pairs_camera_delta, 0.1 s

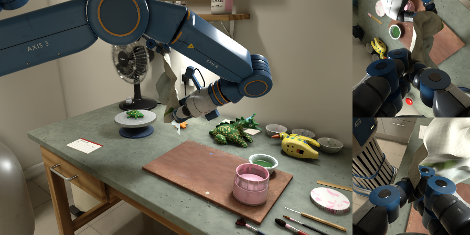R 5 -11 705, -75 36 56, 45 -34 83, 0, tips 0 -4 116, 17 8 120, -17 8 119. L -38 -189 729, 49 86 17, -87 48 9, 0, tips 0 4 116, 17 -8 120, -17 -8 120. Camera 491, -1 -93 -37

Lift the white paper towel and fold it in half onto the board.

R: position x=+10 y=-2 z=-5 rotation rx=-2.1 ry=+3.5 rz=-4.7 grip=+1 thumb thumb_x=+0 thumb_y=+8 thumb_z=-5 index index_x=-2 index_y=-7 index_z=-3 middle middle_x=+2 middle_y=-6 middle_z=-3 | L: position x=-4 y=+7 z=+4 rotation rx=-4.0 ry=-3.5 rz=-0.6 thumb thumb_x=+0 thumb_y=-7 thumb_z=-5 index index_x=-2 index_y=+6 index_z=-3 middle middle_x=+2 middle_y=+6 middle_z=-3
